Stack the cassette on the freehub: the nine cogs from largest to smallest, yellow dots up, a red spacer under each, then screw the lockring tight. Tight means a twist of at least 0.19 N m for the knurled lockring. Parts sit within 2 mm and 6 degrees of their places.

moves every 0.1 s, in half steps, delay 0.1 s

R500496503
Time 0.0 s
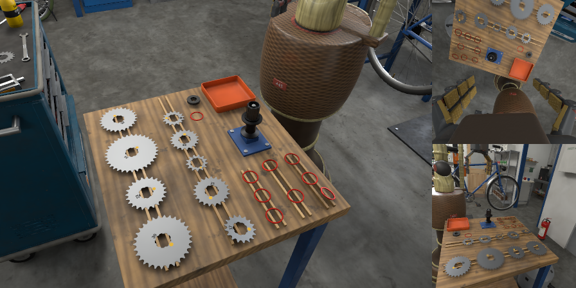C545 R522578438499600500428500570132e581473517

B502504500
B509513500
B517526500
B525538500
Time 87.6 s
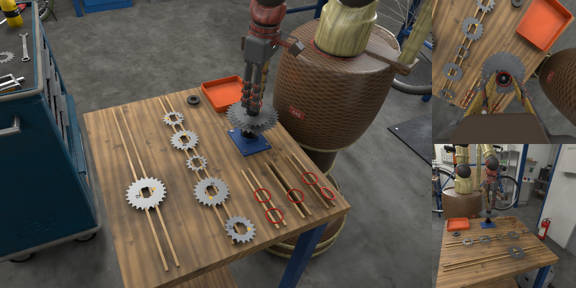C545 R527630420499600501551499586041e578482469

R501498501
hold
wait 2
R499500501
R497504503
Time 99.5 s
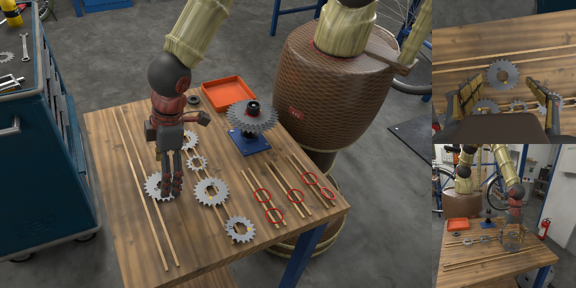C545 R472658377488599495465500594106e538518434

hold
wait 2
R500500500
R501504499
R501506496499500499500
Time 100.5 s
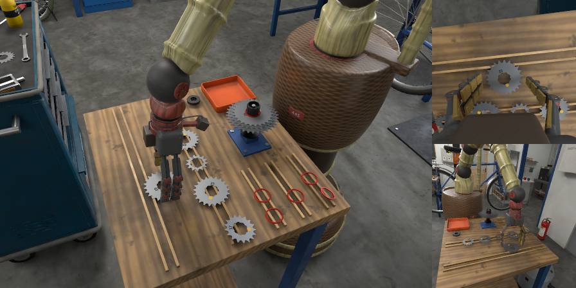C545 R471660376488599494464501593106e537520433

R500510503
R499510501
R500508500
R500506500
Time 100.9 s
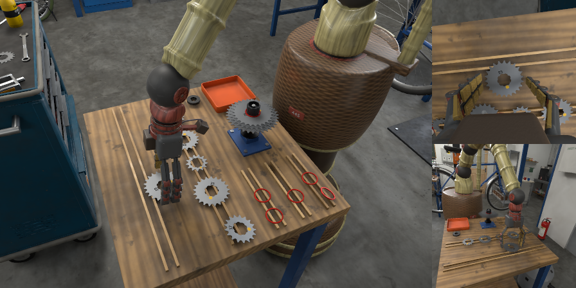C545 R471663376488599494465501593106e536522432

R501502501
R500500503
hold
hold
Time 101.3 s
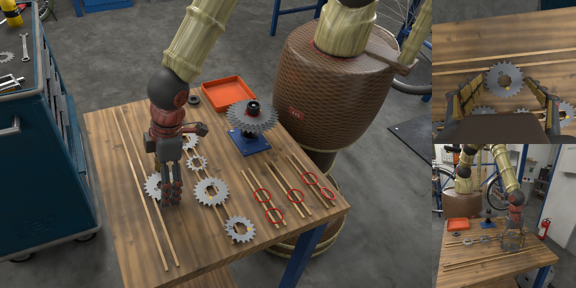C545 R471665376488599494465501593106e536523432

hold
R500496503501500499484
hold
hold
R501498501
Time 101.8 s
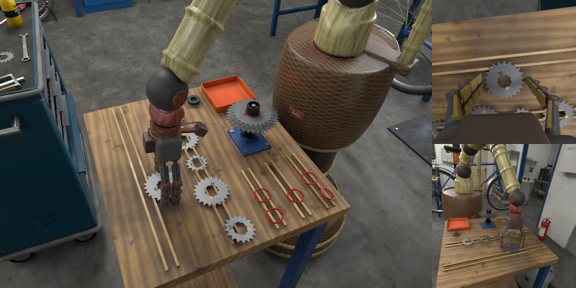C545 R471665376489599495464501593106e535523432

hold
hold
hold
hold
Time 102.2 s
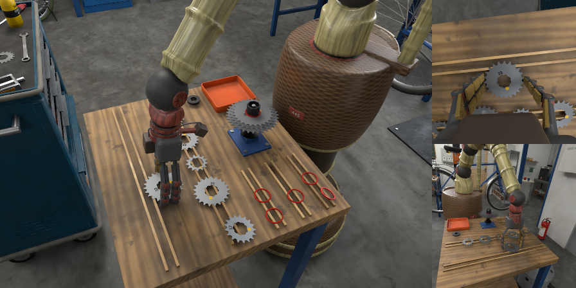C545 R471665375489599495465501593096e535523432

R500484503500500500493
R503468506500500500504
R513438510501502499500
R527418521501504499500
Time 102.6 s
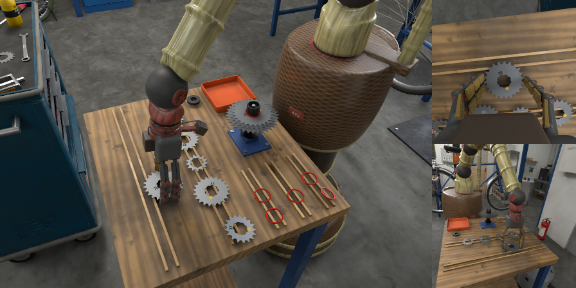C545 R471662376489599495464501593096e536522432

R547408535501506496500
R563414550503510494500
R574426559503512494500
R580436561503514494500
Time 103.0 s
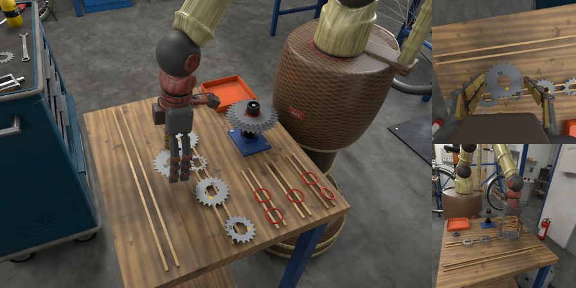C545 R479646382490599496469501595096e545508440

R586442564503514494500
R588446567503514494500
R590452571503514491500
R591458573503514491500
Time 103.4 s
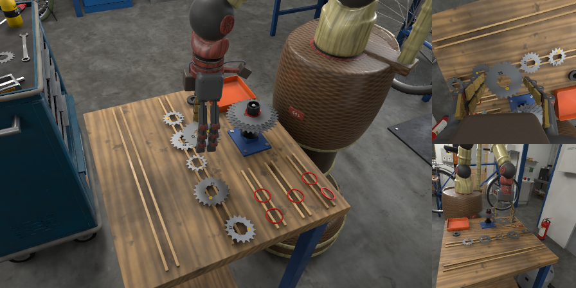C545 R496634394492600497478501598096e558494451

R591466570501514493500
R590476568503512494500
R583486564503510494500
R574496559503508494500
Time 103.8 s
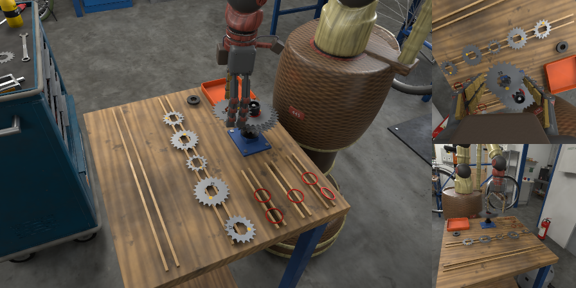C545 R514628408496600498487501599096e571485463

R558508546503508494500
R541518535
R523520520
R510518510500502497500
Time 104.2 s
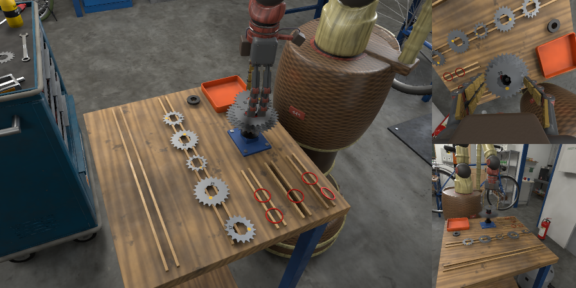C545 R527629418498600500493500600096e578483468

hold
R501500504
hold
hold
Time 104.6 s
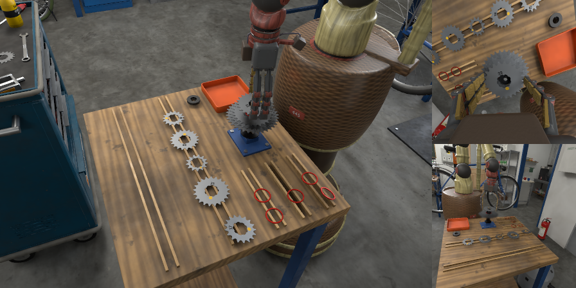C545 R528632419500600500493500600096e577483468

hold
R497498506500498500500
R496498507
R496502507
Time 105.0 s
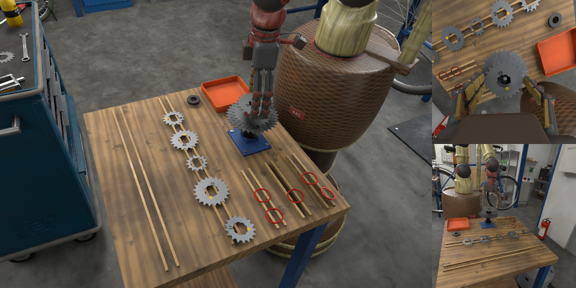C545 R528632419500600500493500600096e577483468

R499506504
R500508503
R500508503499498501500
R500510503
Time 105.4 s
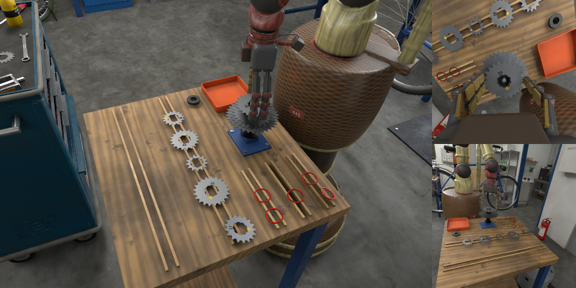C545 R527633419499600500493500600096e576484467

R501510501
R501508501
R501508501
R501508501
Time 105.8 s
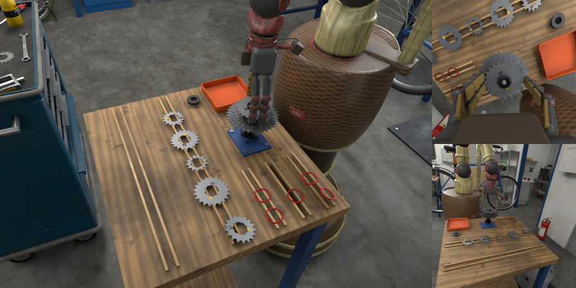C545 R527636419499600500492500600096e575485466

R501508501
R503508503
R503508503
hold
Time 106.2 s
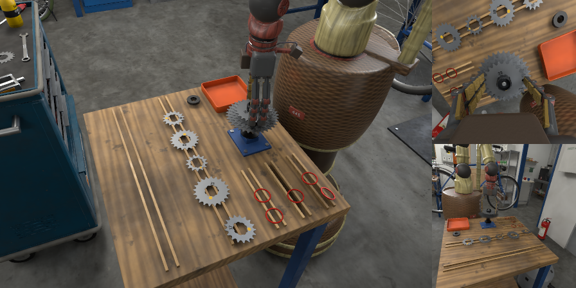C545 R527638419499600500492500600096e574486465

hold
R501498501
hold
R501498501500500500514
R501498501500500500508
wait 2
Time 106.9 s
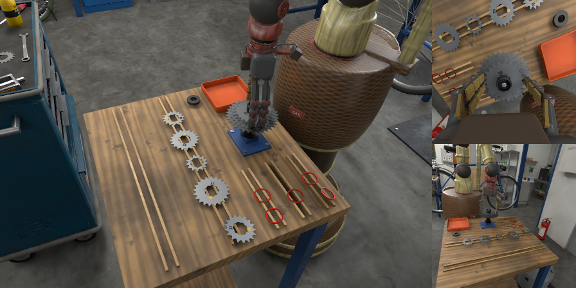C545 R527639419499600500492500600096e573486464

hold
hold
R500496503
R500484503
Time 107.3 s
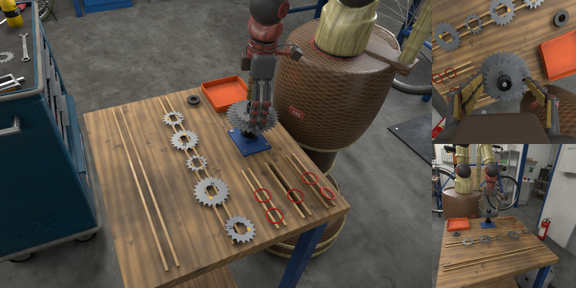C545 R528639419499600500492500600104e573486464

R499466501500502500500
R500440492500508500500
R503426477500518500460
R506436442500534500460
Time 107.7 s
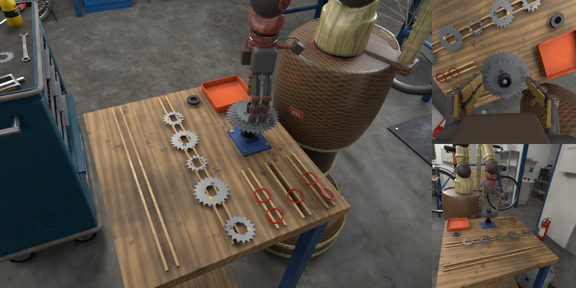C545 R527633419499600500494500600104e576484467

R509464408500548497460
R507496387500558497500
R507516384499564499500
R509534391497570500460
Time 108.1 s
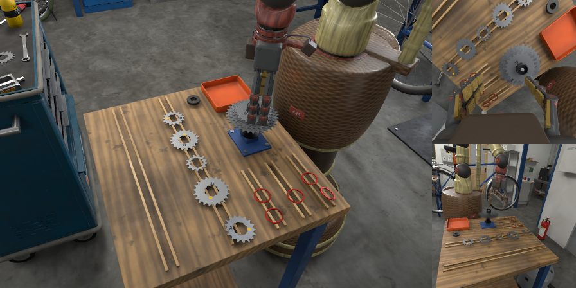C545 R529625402499600501525499597098e577484461

R512544399497572500462
R512560408497570500500
R509570416496566501500
R506576433496558501500
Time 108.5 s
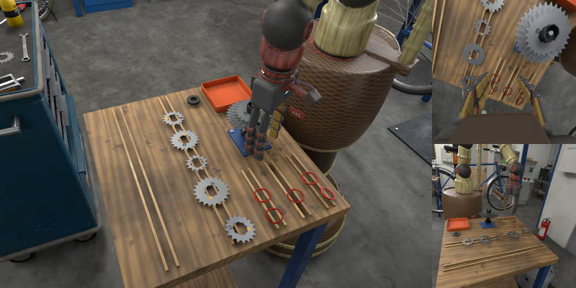C545 R530634381500600502568499573064e571492445

R505574452497546500500
R504564473497532500500
R501554487497522500500
R499536499496514501500
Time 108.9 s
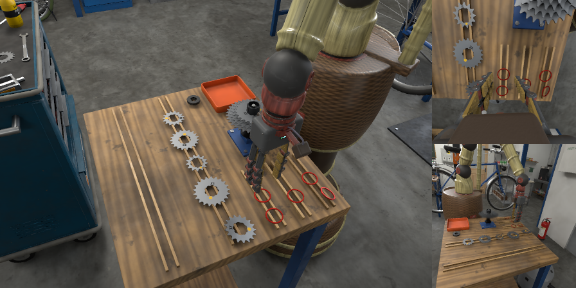C545 R532650369500600502588499547053e567503432

R500522503497508500500
R500508503
R500502503
R499498501499500501500
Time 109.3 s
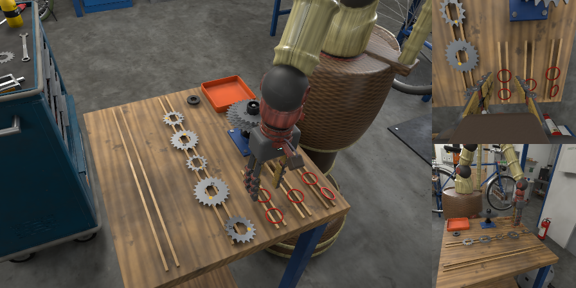C545 R532655369500600501591499541053e566506429

hold
hold
R501510507
R501522507
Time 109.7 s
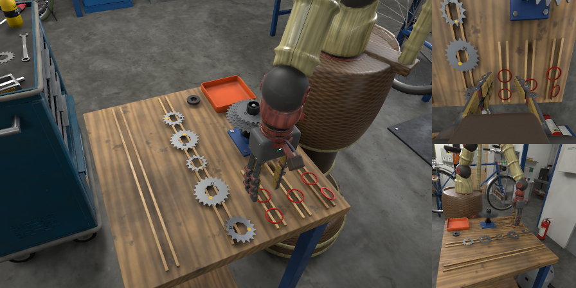C545 R531655369500600501591500540053e566506429

R501528507
R500522503500500500481
R500514503
R500506503
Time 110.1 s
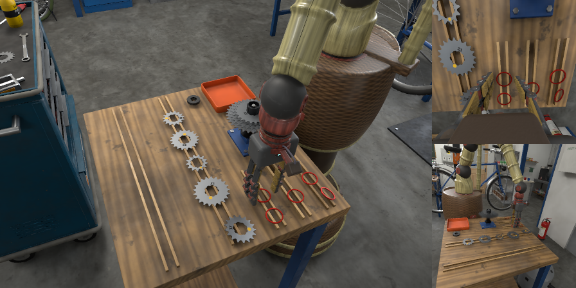C545 R532661369500600501591500541053e564509427

R500500503
hold
hold
hold
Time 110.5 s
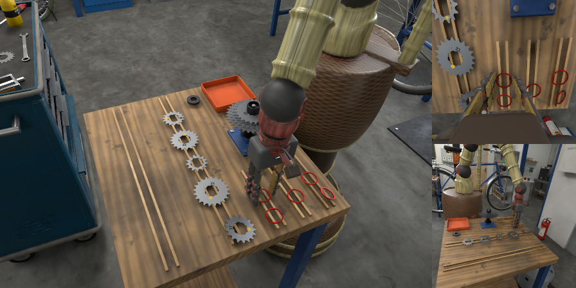C545 R532662369500600501591500541041e564510426

hold
hold
R500486503
R500470503
R500444508
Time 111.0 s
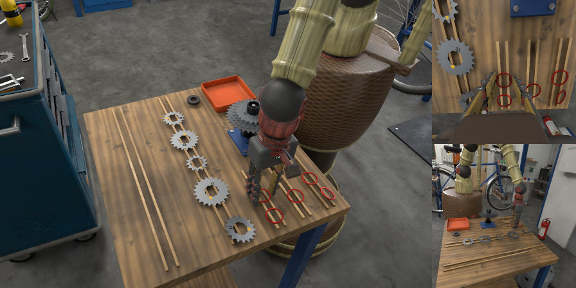C545 R532662369500600501591500541040e564509426

R499422518
R496408535
R495408554
R494416572
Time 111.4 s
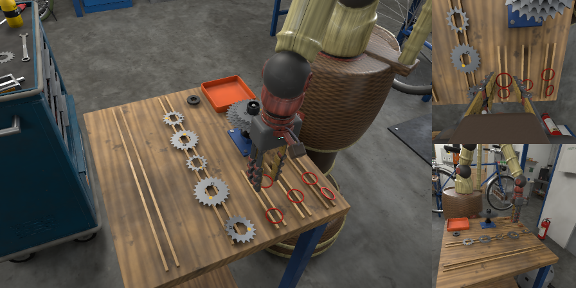C545 R531648372499600500591501540040e568500435

R491428584
R491442595
R491450601
R491462603
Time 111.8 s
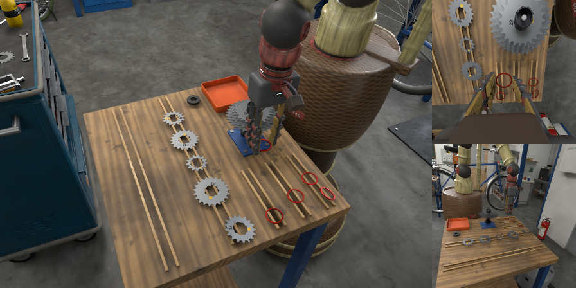C545 R530633388499600500591501540040e573489451

R491470603
R493482596
R494490586
R494502569
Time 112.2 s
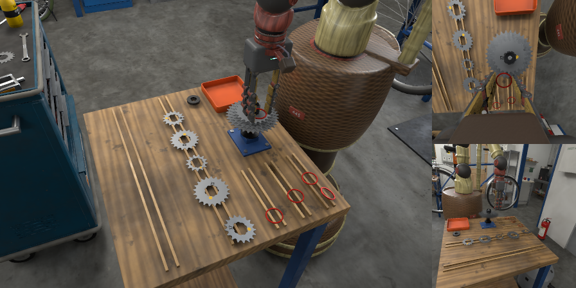C545 R528627408500600500591500540040e578483465

R495508554
R498512534
R499512518
hold
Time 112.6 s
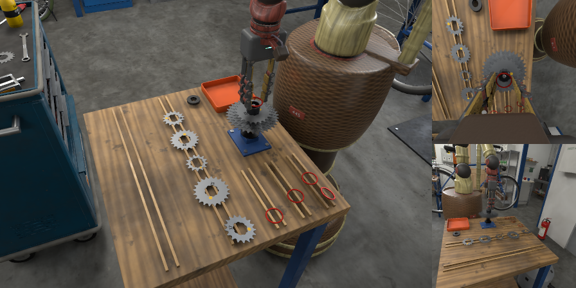C545 R527629419500600500591500540040e579482469

hold
hold
hold
R500498503
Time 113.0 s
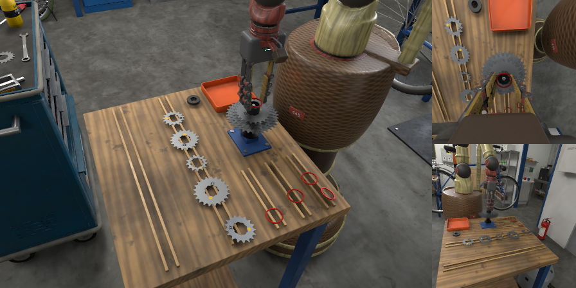C545 R527630420500600501591500541040e578483469

R500500503
R501504504
R501506504
R501508504
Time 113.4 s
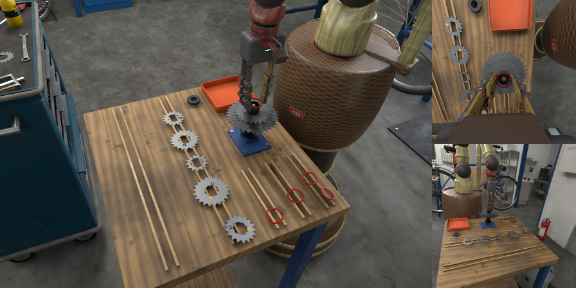C545 R527630420500600501591500541040e578483469

R500508503
R500510503
R501512504
R501510504
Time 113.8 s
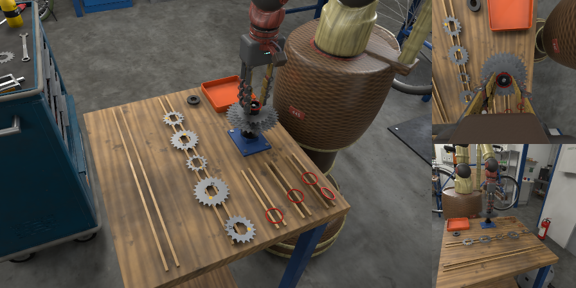C545 R527633420499600501591500541040e577484468

R501510504
R503510503
R501510504
R501508504
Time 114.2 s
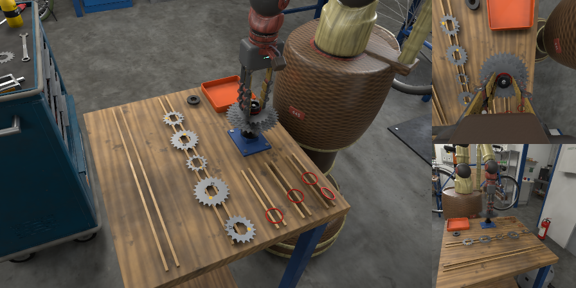C545 R527635420499600501591500540040e576485467

R500504503
hold
hold
R500498503
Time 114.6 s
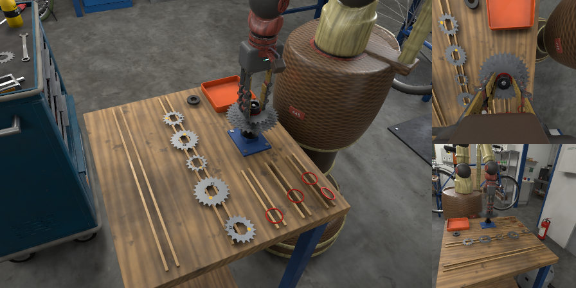C545 R527636420500600501591500540040e575485466

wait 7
R500498503500500500515
R500498503500500500509
hold
hold
hold
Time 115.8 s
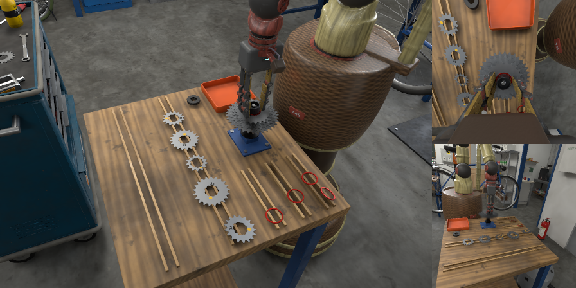C545 R527636420500600501591500540045e575485466

hold
R500494503500500500540
R500484503500500500540
R497470500500500500540
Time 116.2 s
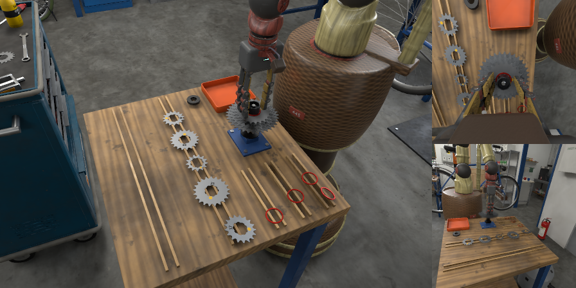C545 R527636420500600501591500541049e575485466

R493448490499500501540
R486438475500498500540
R470446445500496500540
R454468418500494500500
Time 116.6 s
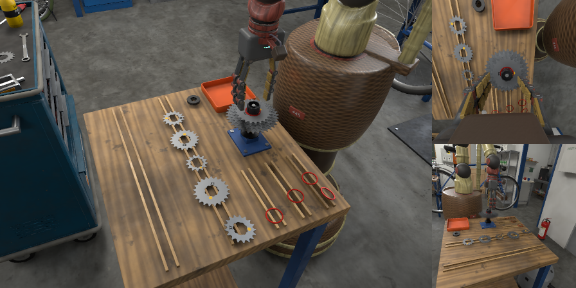C545 R525626417499600501591500541073e578482469

R445492404499492499500
R447506406499492499500
R450520411500492500500
R451530416499492501500
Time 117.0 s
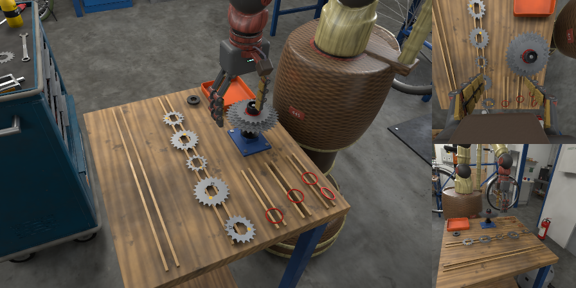C545 R514625397500600501589499546100e570486458

R452544420499490501500
R457556424497490500500
R462570433497492500500
R468578444496494501500
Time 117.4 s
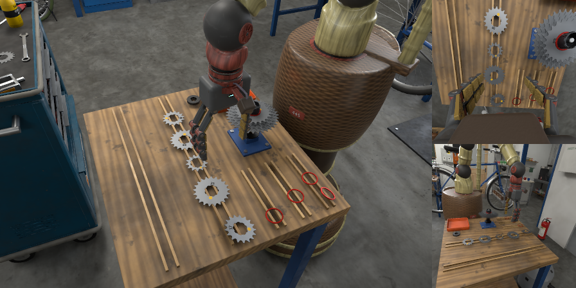C545 R505635380501600502586498552100e559497443

R476578462497494503500
R486572478497494503500
R493560490
R497548497
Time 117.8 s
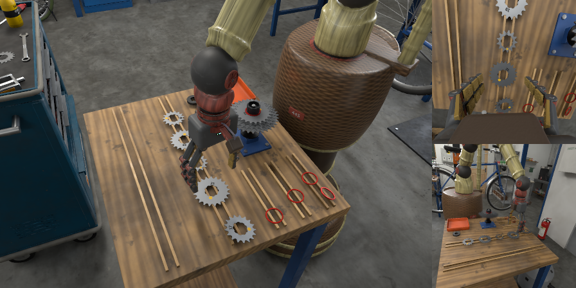C545 R500651372500600502583499555100e551509432

R497532500
R500518503
R500506503
R501500504500498500500
